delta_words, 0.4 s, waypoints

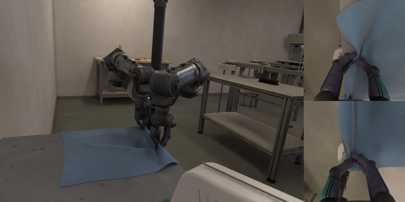R -16 269 718, 3 100 -3, -94 2 -33, 0, tips 0 -4 97, 8 0 98, -8 2 98. L 38 266 564, -1 100 -1, -94 -1 -33, 0, tips 0 6 98, 8 -1 98, -8 -2 99. Camera 1193, 2 24 97, 100 -6 0

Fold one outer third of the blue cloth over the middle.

R right 54 up 1 away 10 tipnear 6 tipright 7 open 1t500516491i500487493m500485492 L right 55 up 1 away 10 ccw 1t500481489i500513493m500516491
